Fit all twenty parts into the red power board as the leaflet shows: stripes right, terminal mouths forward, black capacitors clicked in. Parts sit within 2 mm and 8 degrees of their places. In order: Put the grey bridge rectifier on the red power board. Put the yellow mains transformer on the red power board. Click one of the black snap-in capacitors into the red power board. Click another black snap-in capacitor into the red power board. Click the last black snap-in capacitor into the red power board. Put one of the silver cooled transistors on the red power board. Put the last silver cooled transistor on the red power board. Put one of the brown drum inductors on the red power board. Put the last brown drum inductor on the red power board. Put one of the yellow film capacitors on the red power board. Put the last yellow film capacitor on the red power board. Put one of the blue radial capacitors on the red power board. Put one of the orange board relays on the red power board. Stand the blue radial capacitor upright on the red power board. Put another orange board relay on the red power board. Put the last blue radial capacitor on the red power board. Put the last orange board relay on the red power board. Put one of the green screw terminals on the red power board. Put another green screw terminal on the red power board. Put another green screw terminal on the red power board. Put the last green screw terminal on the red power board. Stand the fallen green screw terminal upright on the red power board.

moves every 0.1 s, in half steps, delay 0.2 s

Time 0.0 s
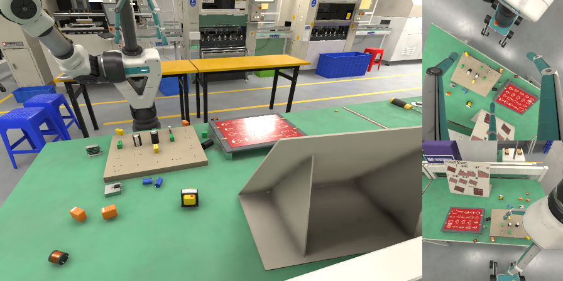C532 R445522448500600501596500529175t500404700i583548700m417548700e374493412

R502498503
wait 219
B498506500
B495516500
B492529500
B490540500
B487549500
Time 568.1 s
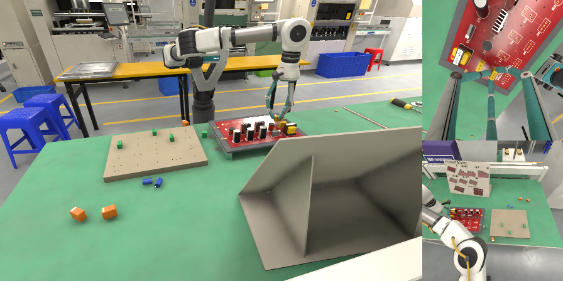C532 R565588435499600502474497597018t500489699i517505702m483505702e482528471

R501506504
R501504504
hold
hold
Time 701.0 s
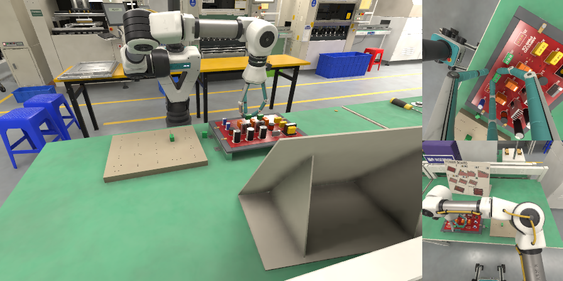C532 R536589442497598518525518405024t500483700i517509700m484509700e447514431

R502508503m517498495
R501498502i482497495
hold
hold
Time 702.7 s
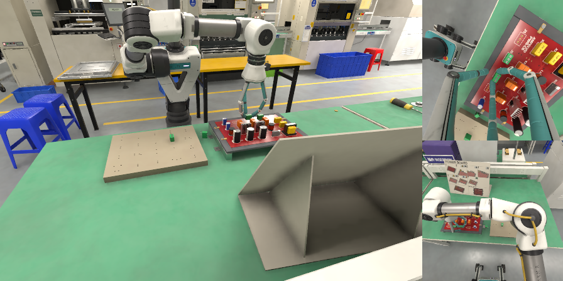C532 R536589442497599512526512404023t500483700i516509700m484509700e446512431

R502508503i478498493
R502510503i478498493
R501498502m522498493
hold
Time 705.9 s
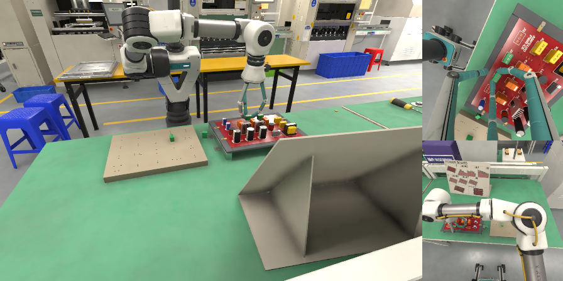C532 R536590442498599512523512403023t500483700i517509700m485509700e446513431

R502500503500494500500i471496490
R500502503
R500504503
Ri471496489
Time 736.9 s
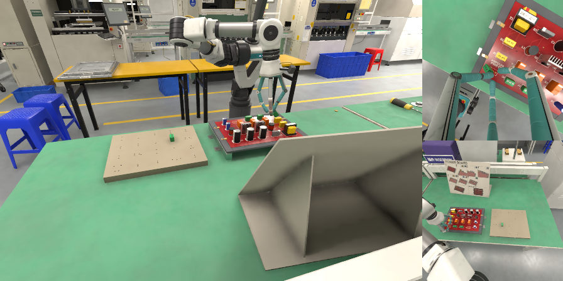C532 R561588447515599497404514477026t500489696i520511700m480511699e471520495

R406474467491434504500t500491500e457522519
R398486463490424507500e459526518
R398492463490416507500t500502500e464532512
R401496463489412508500t500501500e467530512
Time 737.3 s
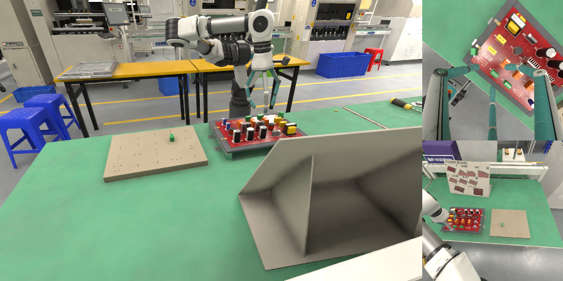C532 R549582442515599497414511451069t500458700i535520700m465520699e466520498

R404496466489408508500e471530508
R408496469489408508500e476524508
R413496469490406507500
R413498469490404507500
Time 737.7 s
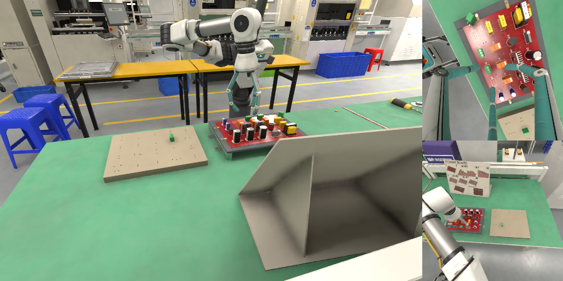C532 R533581436512599498446505416069t500459700i536520700m465520699e460525500

R414498471490404507500
R416498470491404509500
R416496470493402508500e491514501
R416496470493402508500e494510502
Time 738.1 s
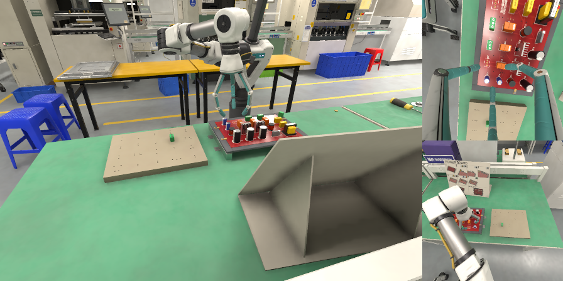C532 R519581430510599498496499400069t500459700i536520700m465520699e456529502

R416496470493402508500
R416496470493402508500
R415496468495404506500
R413496469495404506500
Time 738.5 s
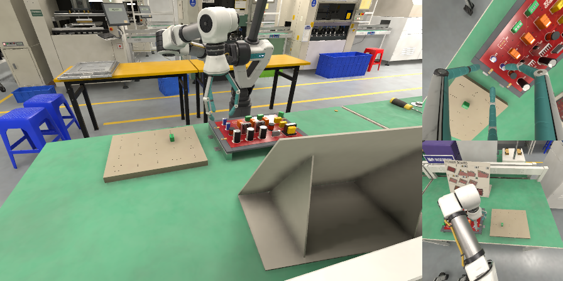C532 R505581425507600499549496413069t500459700i536520700m465520699e454531503

R410498469495404506500e502510493
R410500469496406508500e507502492
R408500469498408507500
R405500468498410507500
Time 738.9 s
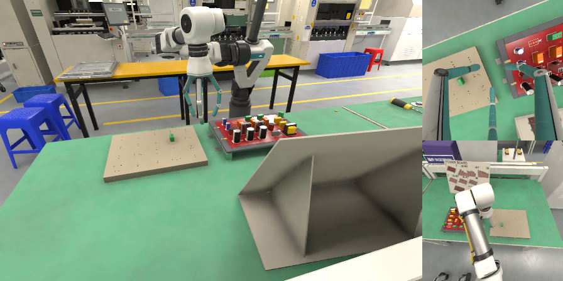C532 R491581419505600499586496450069t500459700i536521700m465520699e453533503

R401504466498414507500
R401510466498422507500
R412516471499434506500
R426524477498446504500
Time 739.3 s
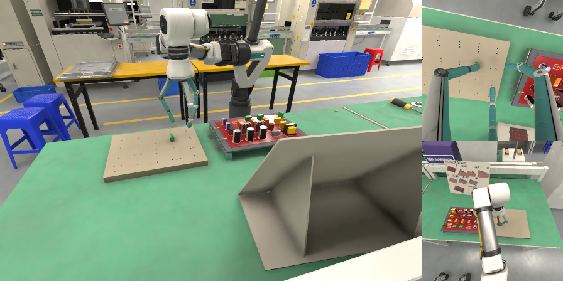C532 R475582413502600500600498497069t500459700i536521700m465520699e454534502

R448532483500462503500
R473536490
R490530497e505510494
R500518500
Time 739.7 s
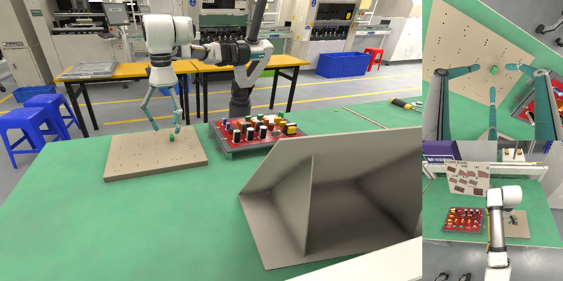C532 R463586409501600500597499525069t500459700i536521700m465520699e456535500

hold
hold
hold
hold
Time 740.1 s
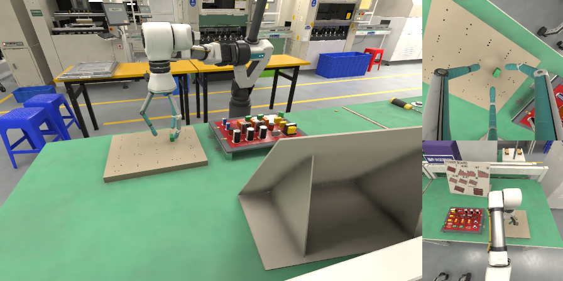C532 R462590408500600500596500527069t500459700i536521700m465520699e456536499

R499506506t500503500i497498500m502499500
R498516507500502500500t500509500i493496500m507496500
R498522507t500512500i489494500m510494500
R499522506t500512500i489494500m510494500
R502516506t500512500i489494500m510494500
R504510505t500512500i489494500m510494500
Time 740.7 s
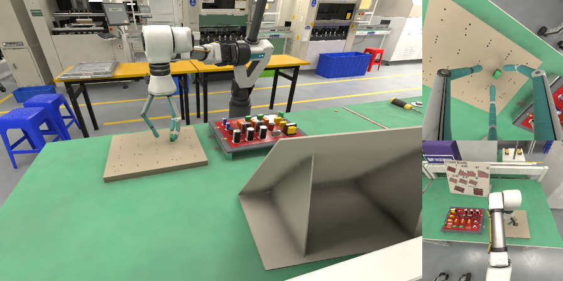C532 R462592408500600500596500527054t500467700i529517700m470517699e455537500

R502504503t500503499i497498499m503498499
R502500503t500507498i491494497m509495498
Rt500502499i497498499m502499499
Rt500508499i491495498m508496498
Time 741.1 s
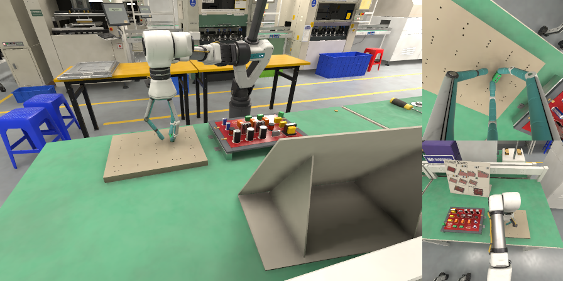C532 R462595408500600500596500526028t500481699i518510700m481511699e454539500

R502494503t500509498i485493496m514493496
R502490503t500511496i482491493m517491494
R502474503i483493494
R504456505t500491503i499504501m503503501
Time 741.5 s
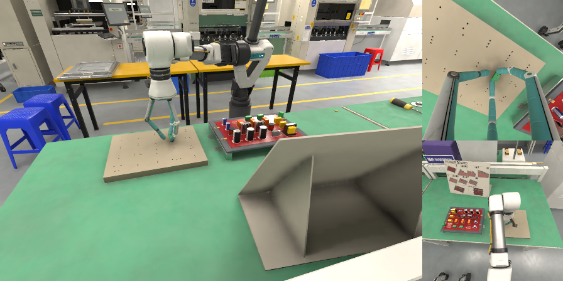C532 R462595408500600500596500526019t500488698i516507699m482508699e454539500

R510430507500506500500t500488505i499506502m503505502
R523416515500516500500t500489505i498507502m504506502
R552418527500534500500t500497501i497504500e512470499
R578434542500550500500m506500499e499472508
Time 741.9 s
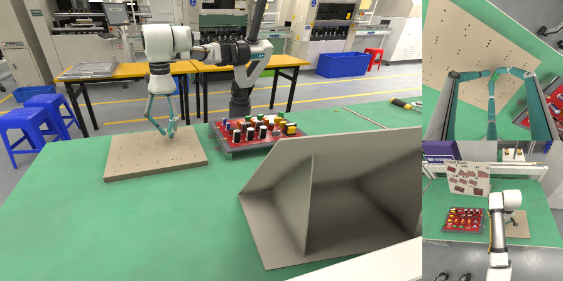C532 R462590409500600500597500526023t500485699i517508700m482508700e455537500

R597454551500564500500i496500499
R603472553500572500500i495499498m506498498
R603484553502578499500t500501500i494498498m506498498
R602490552502580499500i494497498m506498498
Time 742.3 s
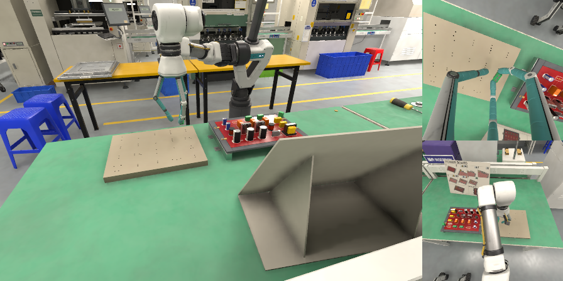C532 R472579413500600500600500503027t500482700i518512701m483511701e455532502

R601492550502582499500i493497498m507498498e500494500
R599492551500584497500m507498498e503490500
R599496551500584497500i492497498m507498498e506488501
R601500553500584497500i491497498m507497498
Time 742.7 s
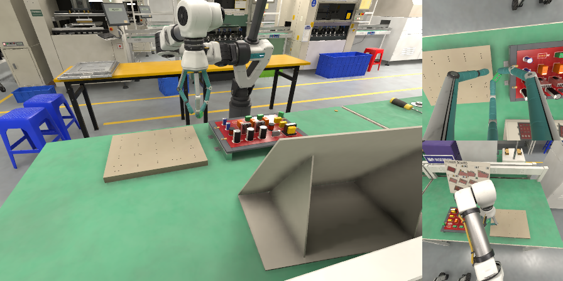C532 R488577422500600500592500460025t500483700i518510700m484510700e453532503

R603502553502582499500m508497497
R606504556502578499500i491498497
R603508556500570500500i491498497
R595516552500560500500i490498497e516492491
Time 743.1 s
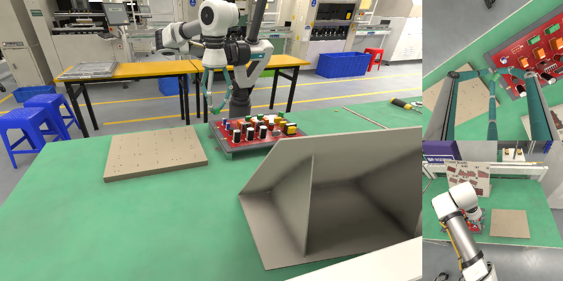C532 R504577430500600500564499423024t500483700i517509700m483509700e454530504

R577530541499546498500m509499497e511496492
R554544530500532497500i490499497m510499497
R530548518i489499497
R513544508
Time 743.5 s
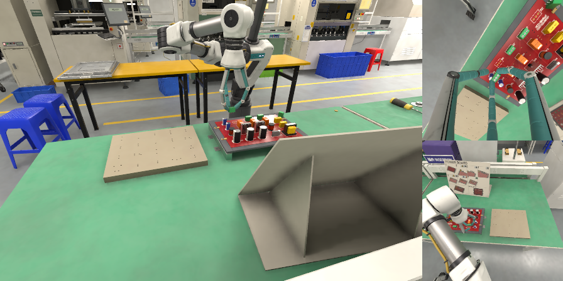C532 R520580438500600499534499406023t500483700i517508700m483508700e456528502

R505528504m511499497
Ri488499497
Rm512499497
hold
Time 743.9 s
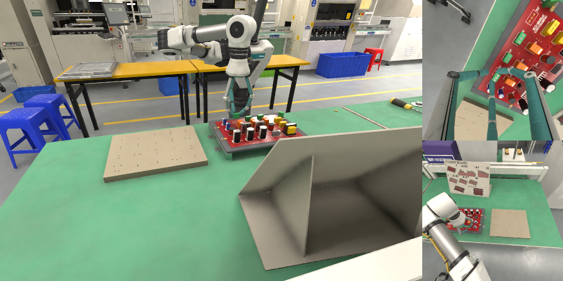C532 R523587440501600499526499404023t500483700i516508700m483508699e456530502

Rm513500497
Ri487499497
R501496502504500502500
R502496499512498503500m513499497
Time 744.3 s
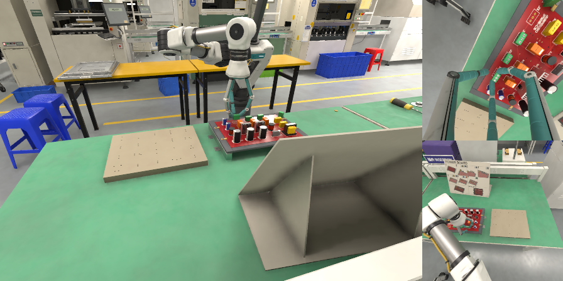C532 R523588440501600500526499404023t500483700i516509700m483508699e456530502

R504498495521498505500i486498496m514498497
R504498492526498506500
R504498492528498504500
R505496494524498505500i485498496m515498496
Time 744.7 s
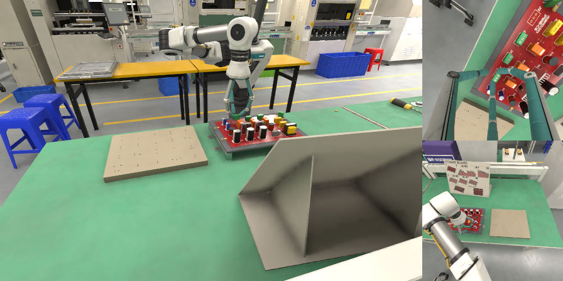C532 R523588439500600505527505404024t500483700i517509700m483510700e459529500

R505496496518498504500
Rm515497496
R501496502i484497496
Rm516497496
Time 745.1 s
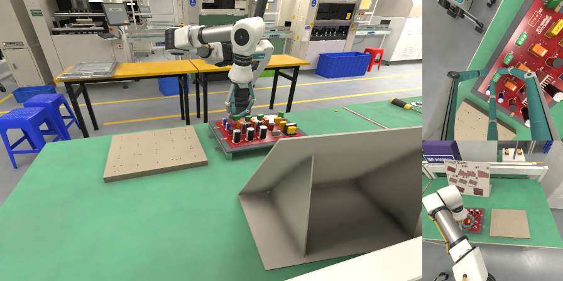C532 R524588439497598519528519406024t500483700i517509700m484509700e466528495

Rm516497495
Ri484497495
Ri483497495
Rm517497495
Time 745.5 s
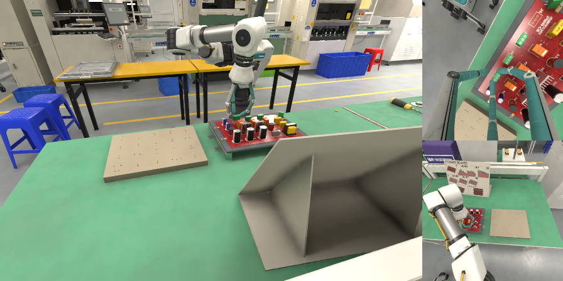C532 R524588439496598521528521406023t500483700i516509700m484509700e467528494

R500498503
hold
Ri482497494m517497494
hold
Ri481497494m518497494
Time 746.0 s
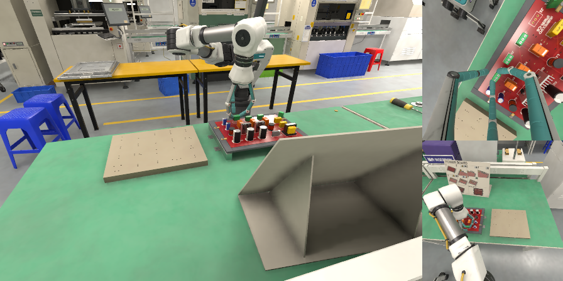C532 R523588439496598521528521406023t500483700i516509700m484509700e467528494

Rm518497494
hold
Ri481497494m519497494
R501498502499502498500
R502498503497502500500
R502500503497502500500i480497493m520496494
R502502503
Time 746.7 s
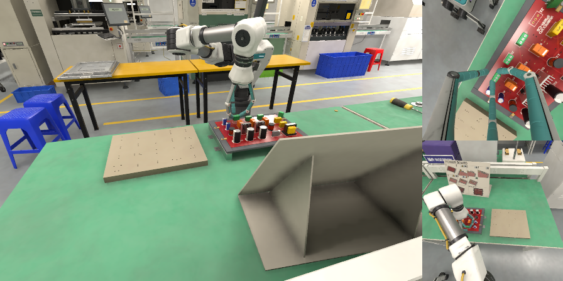C532 R523588439496598521528521406023t500483700i516509700m484509700e467528494

R502502503
R501504502
R501504502m521497494
R502506503i480497494
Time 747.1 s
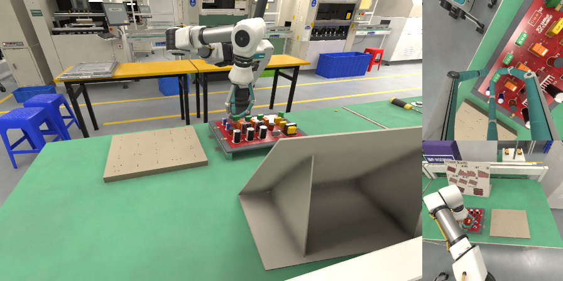C532 R524588439497598520527520406023t500483700i516509699m484508700e466529494

R502506503e500502500
R502506503i479497493m522497493e500502500
Re502502499
hold
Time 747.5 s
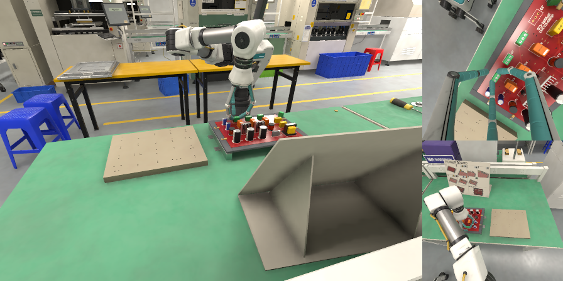C532 R524590439497598520527520406023t500483700i516509699m483509700e466529494

Rm523497493
hold
Ri478497493
Rm524497493
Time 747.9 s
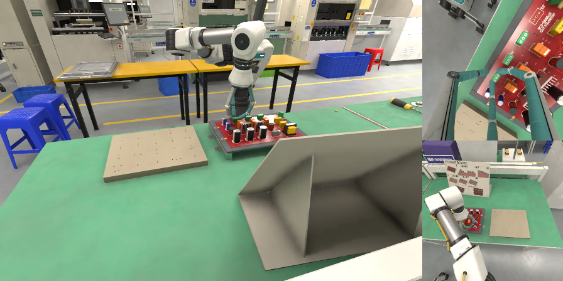C532 R524590439496598520527520406023t500483700i516509699m484509700e466529494

Ri505503500m495503500
Ri504502499m496502499
hold
Ri505503500m495503500
hold
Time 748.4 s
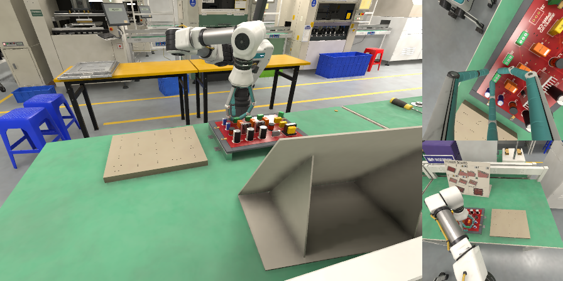C532 R524590439497598520527520406027t500483700i518510699m481510699e466529494

Ri503502501m498502501
hold
hold
hold
hold
